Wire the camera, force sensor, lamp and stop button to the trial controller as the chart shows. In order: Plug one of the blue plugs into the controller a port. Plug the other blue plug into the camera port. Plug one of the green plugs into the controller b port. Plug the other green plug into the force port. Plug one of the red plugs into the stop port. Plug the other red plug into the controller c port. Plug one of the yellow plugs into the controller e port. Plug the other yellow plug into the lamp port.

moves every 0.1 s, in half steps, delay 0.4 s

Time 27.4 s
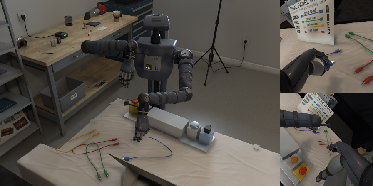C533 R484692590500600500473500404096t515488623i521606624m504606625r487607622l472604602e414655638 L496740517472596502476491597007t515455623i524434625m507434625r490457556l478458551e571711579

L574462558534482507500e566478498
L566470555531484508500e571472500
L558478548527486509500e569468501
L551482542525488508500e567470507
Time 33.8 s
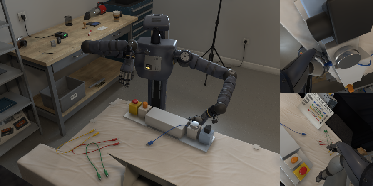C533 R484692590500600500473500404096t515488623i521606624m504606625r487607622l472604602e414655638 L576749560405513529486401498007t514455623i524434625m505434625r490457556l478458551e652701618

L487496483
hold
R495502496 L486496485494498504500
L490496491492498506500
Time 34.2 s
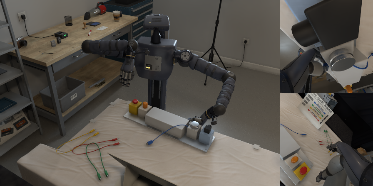C533 R484692590500600500473500404096t515488623i521606624m504606625r487607622l472604602e414655638 L575749558405514529485401497006t510454623i523434625m504432625r490457556l478458551e650703616

L495498496489500509500
R497502495 L499498502489500509500
L502500507489500509500
L501500504
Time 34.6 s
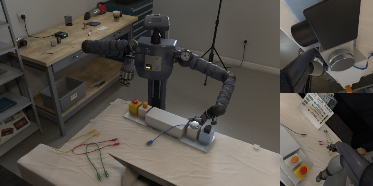C533 R484692590500600500473500404096t515488623i521606624m504606625r487607622l472604602e414655638 L575749558405514529485401496006t509454623i523434625m504432625r490457556l478458551e650703616

hold
R502500501 L499498502
hold
R500500500
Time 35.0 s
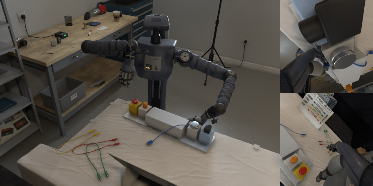C533 R484692590500600500472500404096t515488623i521606624m504606625r487607622l472604602e414655638 L575749559405512528489401503007t512454623i524433625m505433625r490457556l478458551e652701618

Lt505480489i498513496m500513494r500501502l500501501
Lt503502498i499506499m501506498r500502506l500501502
Lt502517501i499501500m501500500l501502507
R499500502 Lt502519501i499500500m501499500r500502508l501502507
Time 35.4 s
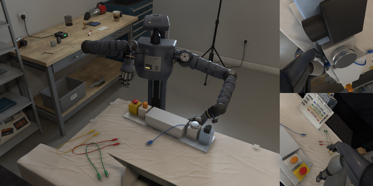C533 R484692590500600500472500404096t515488623i521606624m504606625r487607622l472604602e414655638 L575749559405511528490401504007t513454623i524433625m505433625r490457556l478458551e652701619

L498498499t501519502r500501505
Lt500508501m501499500r500501503
Lt500501500r500500501l500500501
L503500499r500500501
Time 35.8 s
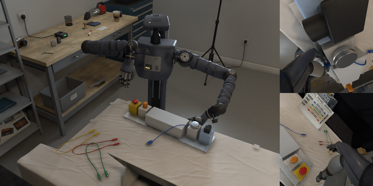C533 R484692590500600500473500404096t515488623i521606624m504606625r487607622l472604602e414655638 L575749559405511528490401504011t515459623i524433626m506434625r490459560l478459554e652701619

L518498495
L537494495
L549478512i500502499
L548462533498502499500i500501500m500501500
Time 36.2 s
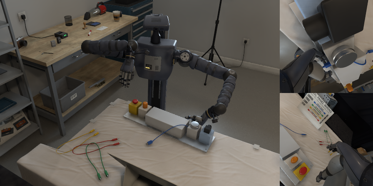C533 R484692590500600500473500404096t515488623i521606624m504606625r487607622l472604602e414655638 L575749559405511528490401504029t515475624i524432626m506432625r490460565l479461559e652701619

L535440541494506492500
L520424534490508484500i500499500
R498500499 L501422515487512477500
L485430499485514474500
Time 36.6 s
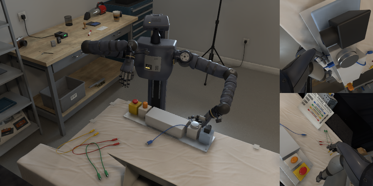C533 R484693590500600500473500404096t515488623i521606624m504606625r487607622l472604602e414655638 L582747559405511528490401504027t515474624i523433625m507432625r490460566l479461559e654698621

L471446486485514474500
L463460479485514476500
L455470477483514475500
L452474474481512475500
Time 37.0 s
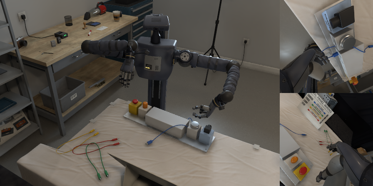C533 R484692590500600500473500404096t515488623i521606624m504606625r487607622l472604602e414655638 L587733566408523532480403512027t515474624i524433625m507432625r490460566l479461559e658688628

L446480472480512477500
L441484468480512477500
L437488467478512476500
L435490468476512475500
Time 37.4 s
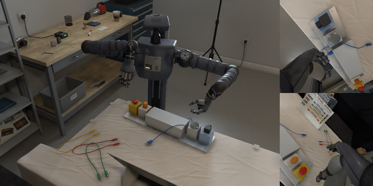C533 R484692590500600500473500404096t515488623i521606624m504606625r487607622l472604602e414655638 L580724563418543537464410526027t515474624i524432625m507432625r490460566l479461559e653694619

L433492468476512477500
L431492467476512477500e439496442
L429494466473510479500e441478447
L430496464471510478500e440474451
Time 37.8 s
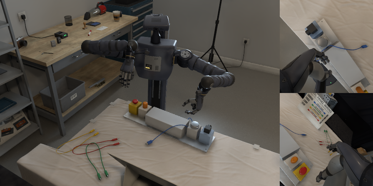C533 R484692590500600500473500404096t515488623i521606624m504606625r487607622l472604602e414655638 L569721556430562535452423542027t515474624i524432625m507432625r490460566l479461559e643699604

L431498465471510480500e435480454
L431498467473510481500
L431500467472510482500
L433504468470510482500
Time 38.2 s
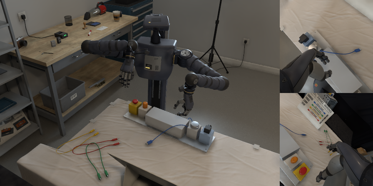C533 R484692590500600500473500404096t515488623i521606624m504606625r487607622l472604602e414655638 L556720549443577529446438557027t515474624i524432625m507432625r490460566l479461559e629698592

L434508470468508483500
L436510471467508485500
L442518473469508486500
L449528477469508486500
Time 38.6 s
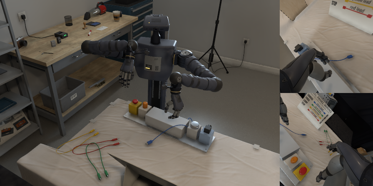C533 R484692590500600500473500404096t515488623i521606624m504606625r487607622l472604602e414656638 L540720540459590514443463574027t515474624i524432625m507432625r490460566l479461559e615695583

L458540482470508488500
L468548488471506491500
L479544493477504493500
L488534498483504494500e491514501
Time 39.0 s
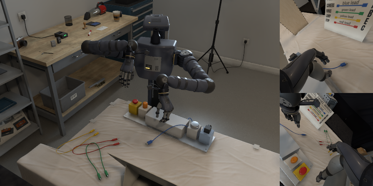C533 R484692590500600500473500404096t515488623i521606624m504606625r487607622l472604602e414656638 L527723533471596495445488583027t515474624i524432625m507432625r490460566l479461559e603695578

L494522500490502499500e497506501
L498514499494500500500
hold
hold
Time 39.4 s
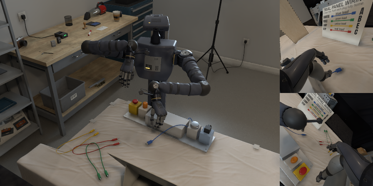C533 R484692590500600500473500404096t515488623i521606624m504606625r487607622l472604602e414656638 L520732529478595477449509586027t515474624i524432625m507432625r490460566l479461559e597699577

hold
Lt501487501i497488501m497490500
L500500500
Li498488500m498490500
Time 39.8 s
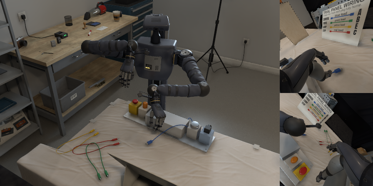C533 R484693590500600500473500404096t515488623i521606624m504606625r487607622l472604602e414655638 L519735529479594472450514585027t515474624i524432625m507432625r490460566l479461559e596700577

Lt500495499i499494499m499492499
hold
Li500498500m500496500
hold
hold
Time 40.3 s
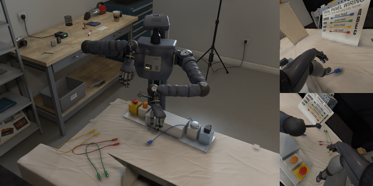C533 R484692590500600500473500404096t515488623i521606624m504606625r487607622l472604602e414655638 L519735529479594472450514585026t516462625i521421626m504423626r490460566l479461559e596700577

hold
L500522500501500498500
L499546497
L499558497501500498500
L501552496501500498500
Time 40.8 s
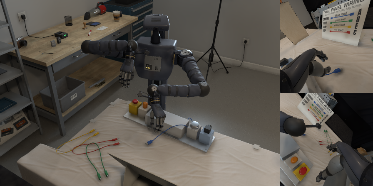C533 R484692590500600500473500404096t515488623i521606624m504606625r487607622l472604602e414655638 L519735529479594472450514585029t516461624i521417625m504417625r490460566l479461559e596700577

L501532498
hold
hold
hold
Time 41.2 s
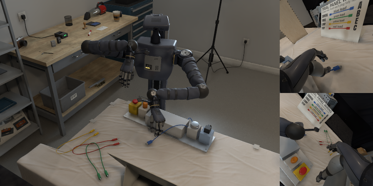C533 R484692590500600500473500404096t515488623i521606624m504606625r487607622l472604602e414655638 L519743529480594473450514586029t516461624i521417625m504417625r490460566l479461559e596704578

L500500500
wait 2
Lt500502500i500499500m500501500
Lt499512503i499493501m500512496
Lt499530503i497485500m501530480
Lt499543500i495482499m501536462
Lt500540496i495485497m502526458
Li498491498m501511472
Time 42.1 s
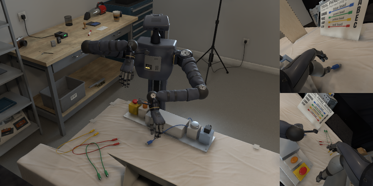C533 R484692590500600500473500404096t515488623i521606624m504606625r487607622l472604602e414655638 L519747528480594473450514586029t516461624i521417625m504417625r490460566l479461559e596706579

Lt500512497i499496499
Lm500501494
Lm500500496
L501502498503500499500t500487502i499508502e499492497
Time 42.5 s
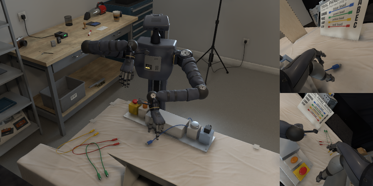C533 R484692590500600500473500404096t515488623i521606624m504606625r487607622l472604602e414655638 L519747528480594473450514586060t515500626i517398625m505454590r490460566l479461559e596706579

L501506496509500497500t500488502i499512502
L503510490516502495500t500488501i500514501
L504514487523502493500t500492497i500512495
L505514485522502490500t500491492i500511490
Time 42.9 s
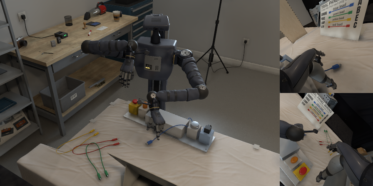C533 R484692590500600500473500404096t515488623i521606624m504606625r487607622l472604602e414655638 L519747528480594473450514586073t515512623i516394624m506457576r490460566l479461559e596706579

L504512489517502493500t500489486i501512483
L504508495512500495500t501490485i501510487
L503504497t501489489i501510492
L501500498503500499500t501488494i501509498
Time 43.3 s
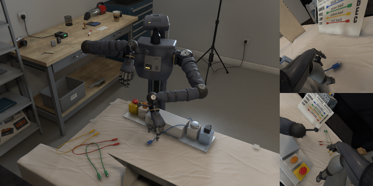C533 R484692590500600500473500404096t515488623i521606624m504606625r487607622l472604602e414655638 L520749527483597481451508587053t515499625i515408625m506456575r490460566l479461559e594705578

Lt500494497i501503498m500500499r500500499l500500499
L500500500t500498499i500503500r500499500l501500500
Lt500499500i500502500
Lr500500501l500500501
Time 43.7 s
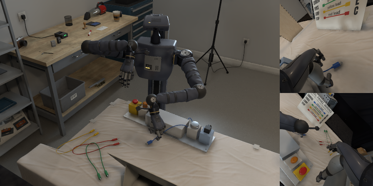C533 R484692590500600500473500404096t515488623i521606624m504606625r487607622l472604602e414655638 L521752526487599493452500588032t516486610i516423609m506456575r490460566l479461559e592704577

Lt501497500
Lt501495498i501506498m500500499r500500499l500500499
Lt500498500i500501500m500500501r499500500l501500500
Lt500497499i500503499m500500499r500500499l500500499
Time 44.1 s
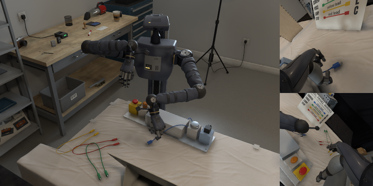C533 R484692590500600500473500404096t515488623i521606624m504606625r487607622l472604602e414655638 L521752526488599494452500588020t516478607i517430608m506456574r490459566l479461559e591704577

Lt500501501i500497501m500500501r500500501l500500501
hold
hold
L487514494
L477530486
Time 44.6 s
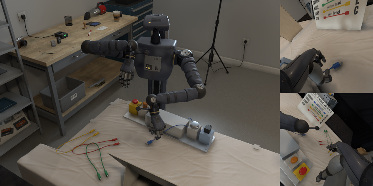C533 R484692590500600500473500404096t515488623i521606624m504606625r487607622l472604602e414656638 L521752526488599494452500588014t517474606i517433607m506457574r490460566l479461559e591704577

L475538486498500499500
L478536489
L487536496e484512503
L496530499e493508502
L500518500
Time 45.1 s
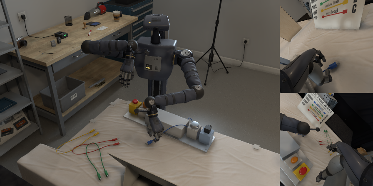C533 R484692590500600500473500404096t515488623i521606624m504606625r487607622l472604602e414655638 L518756524488599494452500588016t517475606i518431608m506457574r490460567l479461560e588706577

hold
hold
hold
hold
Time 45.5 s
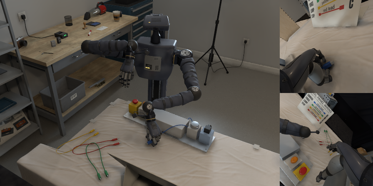C533 R484692590500600500473500404096t515488623i521606624m504606625r487607622l472604602e414655638 L516763523488599493452500588016t517475606i518431608m506457574r490460567l479461560e585708578

hold
hold
Lt500498500i500502500
Lt500495500i500505500
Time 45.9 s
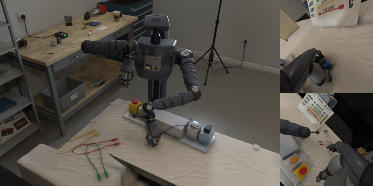C533 R484692590500600500473500404096t515488623i521606624m504606625r487607622l472604602e414655638 L516763523488599493452500588016t517475606i518431608m506457574r490460567l479461560e585709578

hold
Li500505500
Li500505500
Lt500503500i501505500
Lt501498498i501504498m500500499r500500499l500500499
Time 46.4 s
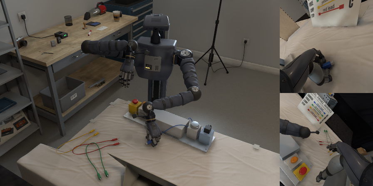C533 R484692590500600500473500404096t515488623i521606624m504606625r487607622l472604602e414655638 L516763523488599493452500588015t517474606i518432608m506457574r490460567l479461560e585709578

Lt501489495i502510494m500500497r500500497l500500497
Lt502480490i503515490l501500497
Lm500500497r500500497
Lt502481491i503516492m500500497r500500497l501499497
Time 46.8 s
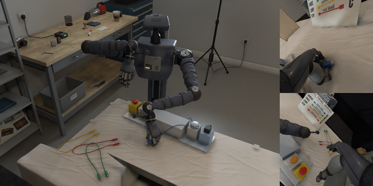C533 R484692590500600500473500404096t515488623i521606624m504606625r487607622l472604602e414655638 L516763523488599493452500588009t517471607i518438608m506457574r490460567l479461560e585709578

Lm500500497r500500497
Lt501486494i501510497m500500497r500500497
Li502511495m500500497r500500497l500500498
Lt501487493i502512494l500500498
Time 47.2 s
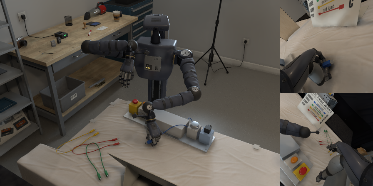C533 R484692590500600500473500404096t515488623i521606624m504606625r487607622l472604602e414655638 L516763523488599493452500588005t518468605i519441606m506456571r490460564l479461557e585709578

Lt501485491i502514492m500499497r500499497l500500498
Lt501484490i503515491l500499498
hold
Lt501483488i503516489r499499499
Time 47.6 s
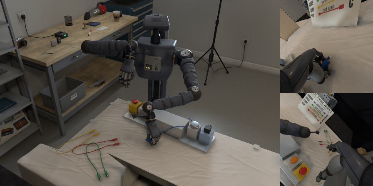C533 R484692590500600500473500404096t515488623i521606624m504606625r487607622l472604602e414655638 L516763523488599493452500588000t519459604i520449605m506456566r490460560l479460554e585709578

Lt502482488r499499499l500499499
hold
Lr500499499
Rt500501501i500499501m500498500r500498500l500499501 Li504517488
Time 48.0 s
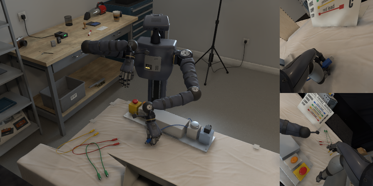C533 R484692590500600500473500404096t515488623i521606624m504606625r487607622l472604602e414655638 L516763523488599493452500588000t519459605i520450606m506455563r491459557l479459552e585709578

Rt500510501i500490501m500490500r500490500l500493504 L500484500r500499499
Rt500511501i500488501m500488500r500488500l500492504 L502462501
Rt500515501i500486500m500488500r500488500l501492504 L509440505500498500500t502481487
Rt500513500i500488500m500488500r500488500l501491504 L520428515
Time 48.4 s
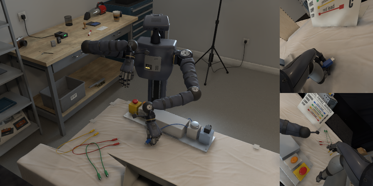C533 R484692590500600500473500404096t515488623i521606624m504606625r487607622l472604602e414655638 L516763523488599493452500588000t519459606i520449607m506455563r490458556l478458551e585709578

Rt500513500i500488500m500488500r500488500l500493503 L534420524502496501500e537462495
Rt500513500i500487500m500488500r500488500l500490502 L544412531502494501500i504517487e543458497
Rt500512500i500488500m500488500r500488500l500487501 L553412538503492499500e550462502
Rt500510500i500488500m500488500r500488500l500489500 L557416544503492499500e551464504
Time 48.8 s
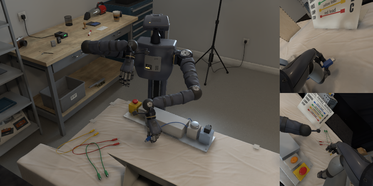C533 R484692590500600500473500404083t515498624i521595625m504596625r488596622l472597606e414655638 L516758523488599493452500588000t519459606i519450607m506455563r490457556l478458551e586706577

Rt500509500i500488500m500488500r500488500l500490499 L555430543501492498500e551464506
Rt500509500i500495500m500489500r500490500l500490500 L533460528
Rt500508500i500495500m500495500r500495500l500494500
Rt500503500m500496500r500497500l500495500
